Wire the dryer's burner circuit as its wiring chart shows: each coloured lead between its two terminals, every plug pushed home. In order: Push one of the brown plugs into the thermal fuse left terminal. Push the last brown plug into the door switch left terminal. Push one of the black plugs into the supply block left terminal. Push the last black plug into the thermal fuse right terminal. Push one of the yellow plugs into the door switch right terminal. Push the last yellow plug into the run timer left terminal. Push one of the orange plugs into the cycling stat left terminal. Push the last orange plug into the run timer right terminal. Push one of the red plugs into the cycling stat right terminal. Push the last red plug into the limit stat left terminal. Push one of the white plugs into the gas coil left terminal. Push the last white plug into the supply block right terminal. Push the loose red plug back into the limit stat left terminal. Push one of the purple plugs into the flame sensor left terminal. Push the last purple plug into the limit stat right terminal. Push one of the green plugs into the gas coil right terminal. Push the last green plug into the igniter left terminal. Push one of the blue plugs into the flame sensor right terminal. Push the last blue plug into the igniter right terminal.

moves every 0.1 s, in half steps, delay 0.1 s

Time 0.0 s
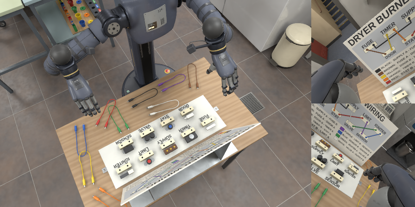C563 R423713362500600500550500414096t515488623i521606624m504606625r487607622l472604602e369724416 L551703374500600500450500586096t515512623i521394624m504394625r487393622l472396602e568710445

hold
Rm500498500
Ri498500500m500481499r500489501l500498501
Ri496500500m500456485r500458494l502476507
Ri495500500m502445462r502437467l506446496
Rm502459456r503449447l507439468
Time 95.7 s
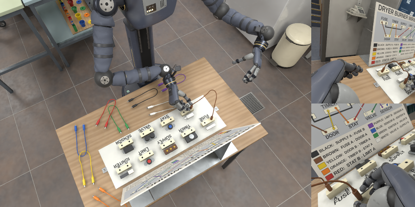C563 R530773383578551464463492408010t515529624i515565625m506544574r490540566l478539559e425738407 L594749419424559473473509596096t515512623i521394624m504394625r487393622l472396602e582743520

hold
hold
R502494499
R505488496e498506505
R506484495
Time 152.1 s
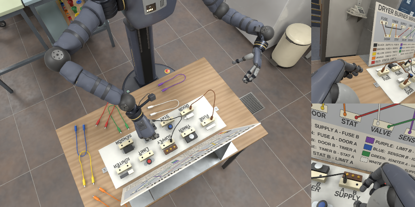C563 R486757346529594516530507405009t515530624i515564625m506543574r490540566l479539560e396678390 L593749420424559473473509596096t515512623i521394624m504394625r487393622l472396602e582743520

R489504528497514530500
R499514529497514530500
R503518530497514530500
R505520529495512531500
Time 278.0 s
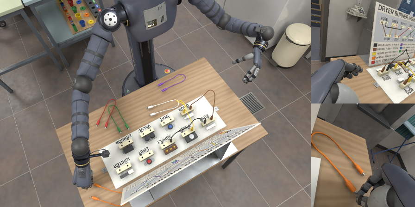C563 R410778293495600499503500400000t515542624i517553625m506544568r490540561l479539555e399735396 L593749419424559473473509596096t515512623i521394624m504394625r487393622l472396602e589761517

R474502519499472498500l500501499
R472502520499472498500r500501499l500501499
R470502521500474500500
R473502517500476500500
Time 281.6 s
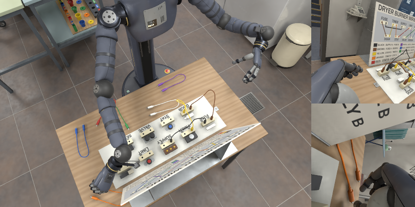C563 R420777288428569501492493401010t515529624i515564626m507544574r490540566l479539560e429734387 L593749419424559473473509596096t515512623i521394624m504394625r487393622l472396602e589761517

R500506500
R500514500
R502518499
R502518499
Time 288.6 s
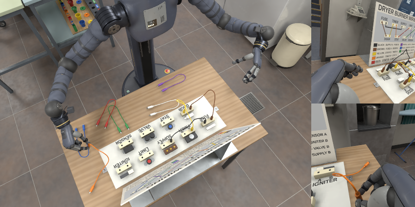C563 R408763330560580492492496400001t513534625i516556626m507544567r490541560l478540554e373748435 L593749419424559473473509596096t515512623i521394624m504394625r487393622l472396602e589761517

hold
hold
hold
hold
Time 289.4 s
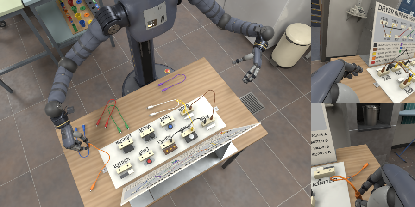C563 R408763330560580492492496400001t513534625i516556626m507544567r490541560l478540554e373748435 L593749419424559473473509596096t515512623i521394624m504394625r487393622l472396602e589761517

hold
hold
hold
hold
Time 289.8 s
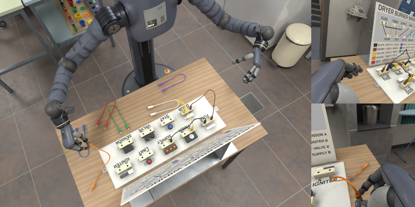C563 R408763330560580492492496400001t513534625i516556626m507544567r490541560l478540554e373748435 L593749419424559473473509596096t515512623i521394624m504394625r487393622l472396602e589761517

hold
hold
hold
hold
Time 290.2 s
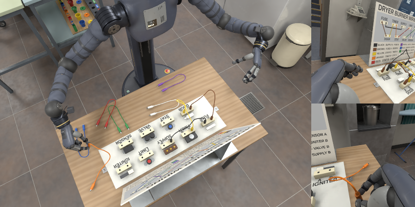C563 R408763330560580492492496400001t513534625i516556626m507544567r490541560l478540554e373748435 L593749419424559473473509596096t515512623i521394624m504394625r487393622l472396602e589761517

hold
hold
hold
hold
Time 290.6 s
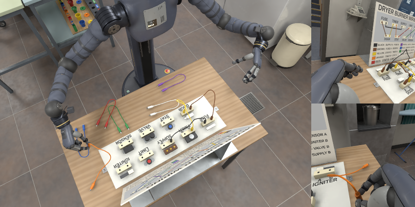C563 R408763330560580492492496400001t513534625i516556626m507544567r490541560l478540554e373748435 L593749419424559473473509596096t515512623i521394624m504394625r487393622l472396602e589761517

R520506499502498514500
R540512501504496531500
R549514501503494539500
R547516502503494539500
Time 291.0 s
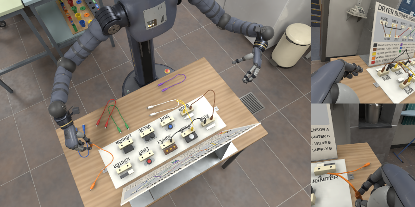C563 R413765330548588494494497400001t513534625i516556626m507544567r490541560l478540554e371744432 L593749419424559473473509596096t515512623i521394624m504394625r487393622l472396602e589761517

R547514502503494539500
R547512500503494539500
R547514500503494539500t502506498i500496499m499500501
R545518501503494539500
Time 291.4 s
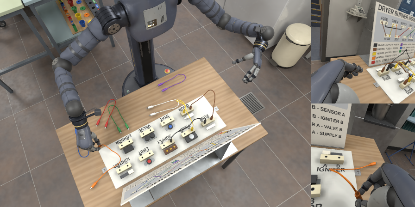C563 R422768330521598498499498400001t513534625i516556626m507544567r490541560l478540554e371735423 L593749420424559473473509596096t515512623i521394624m504394625r487393622l472396602e589761517

R538522502503496539500
R532524502503494539500
R529528504503494539500
R526528503504494536500
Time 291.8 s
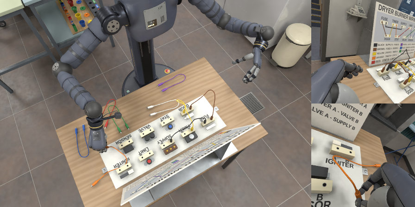C563 R429774331488599501504501400000t514535624i516557626m506544568r490541560l478540554e378736413 L593749419424559473473509596096t515512623i521394624m504394625r487393622l472396602e589761517

R519520502501496521500
R509514500
hold
R498502501500500500500
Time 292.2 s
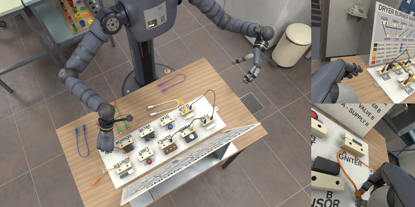C563 R431777331479598501506502400000t514535624i516557626m506544568r490541560l478540554e382738411 L594749419424559473473509596096t515512623i521394624m504394625r487393622l472396602e589761517

hold
R500500500
Rt500504499i501496499
Rt500501500i500499500
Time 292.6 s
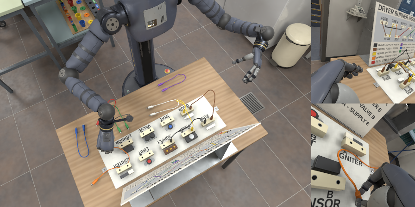C563 R431777331479598501506502400000t514535624i516557626m506544568r490541560l478540554e382738411 L594749419424559473473509596096t515512623i521394624m504394625r487393622l472396602e589761517

Rt500499500i500501500
Rt500498500i499502500
Rt500497500i499503500
Rt500496500i499505500
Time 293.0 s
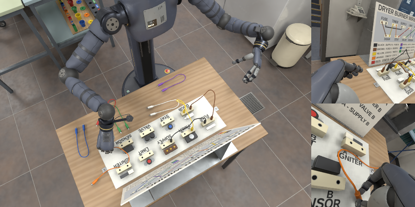C563 R431777331479598501506502400003t513533624i516558626m506544568r490541560l478540554e382738411 L593749419424559473473509596096t515512623i521394624m504394625r487393622l472396602e589761517

Rt501495500i499506499m500500502r500500502l500500502
Rr500498503l500499504
Rt502499500m500501503r500498503
Ri500501500m500500502r500499503l501499502
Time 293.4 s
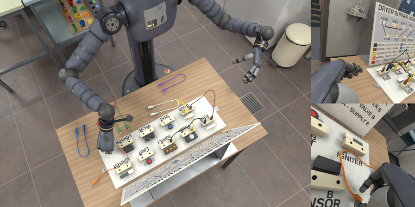C563 R431777331479598501506502400010t514529624i515564625m506544570r490540563l478539558e382738411 L593749419424559473473509596096t515512623i521394624m504394625r487393622l472396602e589761517

Rm500500502l501500502
Rm500500502
Rm500500502r500501501
Rm500500502r500501501
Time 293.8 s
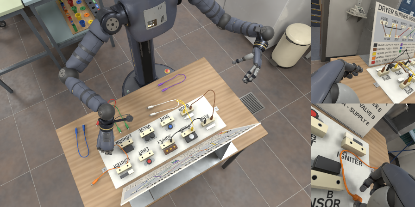C563 R431777331479598501506502400010t515529624i515565625m506544574r490540565l479539560e382738411 L593749419424559473473509596096t515512623i521394624m504394625r487393622l472396602e589761517

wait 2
R503500501501496506500
R504500503499492512500
R506500504498490514500
R505502506498490514500
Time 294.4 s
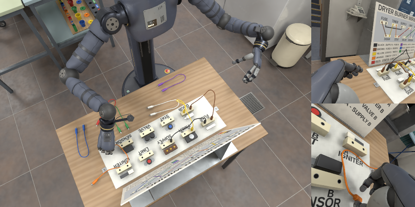C563 R431777331473596500509502400010t515529624i515565625m506544574r490540566l479539560e383738410 L593749419424559473473509596096t515512623i521394624m504394625r487393622l472396602e589761517

R504502505498490514500
R504502503500490513500
R506500504500490513500
R506500504498490514500
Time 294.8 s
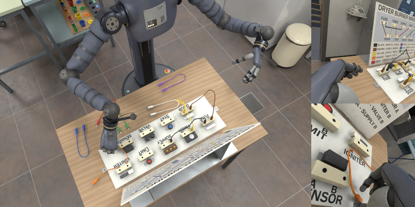C563 R432777332464593497516503401010t515529624i515565625m506544574r490540566l479539560e384738409 L593749420424559473473509596096t515512623i521394624m504394625r487393622l472396602e589761517

R506500504498490514500
R504500503499490512500
R501500502499494507500
hold
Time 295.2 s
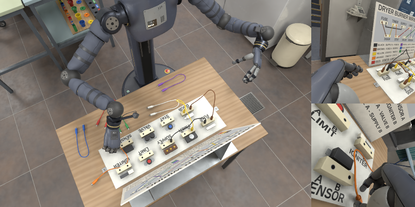C563 R432777332456589493523503403010t515529624i515565625m506544574r490540566l479539560e384739409 L593749419424559473473509596096t515512623i521394624m504394625r487393622l472396602e589761517

hold
hold
hold
hold
hold
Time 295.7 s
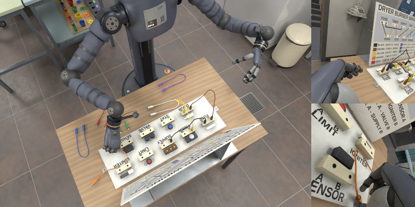C563 R432777332455589493523503403010t515529624i515565625m506544574r490540566l479539560e384739409 L593749419424559473473509596096t515512623i521394624m504394625r487393622l472396602e589761517

Rt500504500i500496500
Rt500505500
Ri501495500
Rt500505500i501495500
Rt500504500i501495500
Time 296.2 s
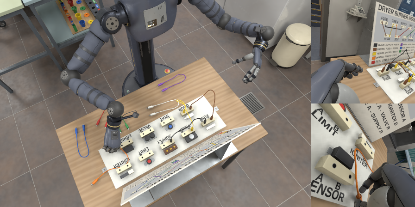C563 R432777332455589493523503403003t515533624i516560625m506544574r490540566l479539560e384739409 L593749420424559473473509596096t515512623i521394624m504394625r487393622l472396602e589761517

Rt500502500i500495500
Rt500503499i500497499
Rt501508497i501493497m500500498r500500498l500500498
Rt501510497i501493497m500500497r500500497
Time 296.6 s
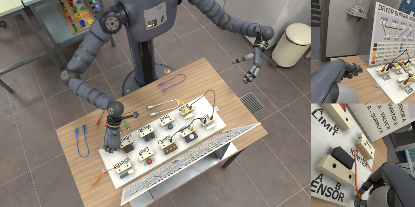C563 R432777332455589493523503403001t515534625i516558626m506544574r490540566l479539560e384739409 L593749419424559473473509596096t515512623i521394624m504394625r487393622l472396602e589761517

Rt501510497i501492497m500500497l501500497
Rm500500497r500500497
Rm500500497r500500497l501501497
Rm500500497
Rm500500497r500500497l500500498
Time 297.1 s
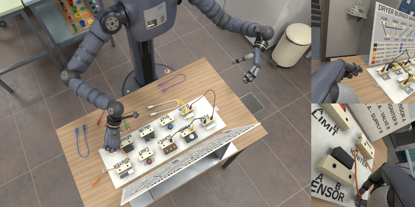C563 R432777332455589493523503403000t515535624i516557625m506544568r490540560l480540555e384739409 L593749419424559473473509596096t515512623i521394624m504394625r487393622l472396602e589761517

Rm500500497l500500498
Rt500507498i501494498m500500498
Rt500502499i500498499m500500501r500500501l500501500
Rt500499500i500501500l500500501
Rt500498500i500502500
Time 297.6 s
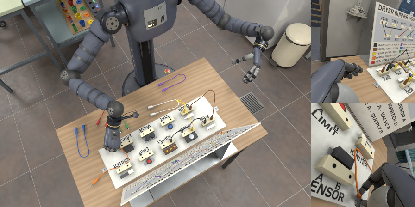C563 R432777332455589493523503403002t515534624i516558625m506544568r491540560l479540554e384739409 L593749419424559473473509596096t515512623i521394624m504394625r487393622l472396602e589761517

Rt500497500i499503500
hold
Ri500502500
Ri500502500m500500502r500500502l500500502
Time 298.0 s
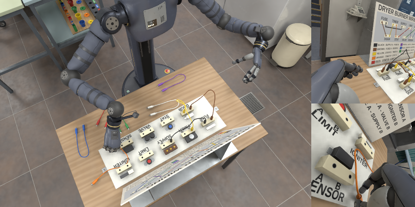C563 R432777332455589493523503403006t515532624i516561625m506544568r491540560l479540554e384739409 L593749419424559473473509596096t515512623i521394624m504394625r487393622l472396602e589761517

Rm500499503r500500503l500500503
Rt500499500m500499504r499501503
Rm500499503r499500503l500500502
R499502498m500500502l500500502
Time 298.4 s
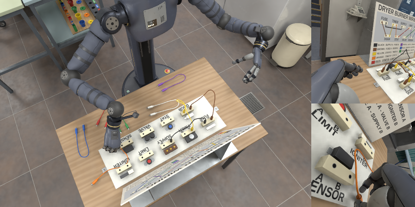C563 R432777332455589493523503403007t515531624i516562625m506543572r490541563l479540557e384739409 L593749419424559473473509596096t515512623i521394624m504394625r487393622l472396602e589761517

R496504497m500500502r500500502
R495504498
R494504501r500500501
hold
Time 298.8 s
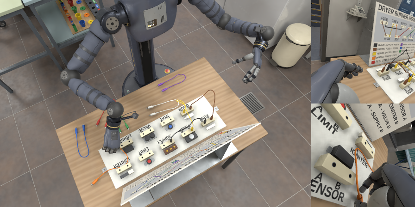C563 R431778332455589493523504403007t515531624i516562625m507543574r490540565l478540559e384738409 L593749419424559473473509596096t515512623i521394624m504394625r487393622l472396602e589761517

hold
Rl500499501
hold
hold
